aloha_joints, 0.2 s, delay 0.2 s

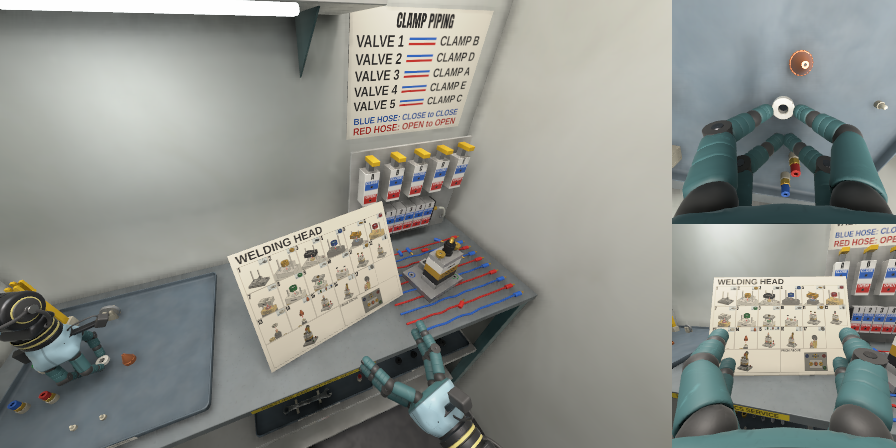R joints -38 36 -22 133 8 11 94, 356 -64 1012, 76 64 7, 64 -77 0, 112, tips 19 -66 131, 19 66 131, -19 66 131, -19 -66 131. L joints 92 108 -117 91 -92 65 -152, 265 610 889, 0 0 -100, -71 -70 0, 19, tips 19 17 131, 19 -19 131, -19 -7 131, -19 6 131. Torso joints 767. Base. Camera 136 16 1479, 77 12 -62, 16 -99 0
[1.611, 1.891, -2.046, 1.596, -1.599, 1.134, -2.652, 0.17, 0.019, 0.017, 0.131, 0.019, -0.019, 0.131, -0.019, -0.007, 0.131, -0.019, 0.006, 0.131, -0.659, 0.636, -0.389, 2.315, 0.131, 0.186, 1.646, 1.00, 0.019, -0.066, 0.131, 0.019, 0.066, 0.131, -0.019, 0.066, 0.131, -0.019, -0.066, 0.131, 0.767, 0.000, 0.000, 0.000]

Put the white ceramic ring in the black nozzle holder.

[1.608, 1.904, -2.030, 1.619, -1.607, 1.150, -2.641, 0.04, 0.019, 0.014, 0.130, 0.019, -0.014, 0.130, -0.019, -0.003, 0.129, -0.019, 0.003, 0.129, -0.659, 0.637, -0.389, 2.315, 0.131, 0.186, 1.646, 1.00, 0.019, -0.066, 0.131, 0.019, 0.066, 0.131, -0.019, 0.066, 0.131, -0.019, -0.066, 0.131, 0.767, 0.000, 0.000, 0.000]
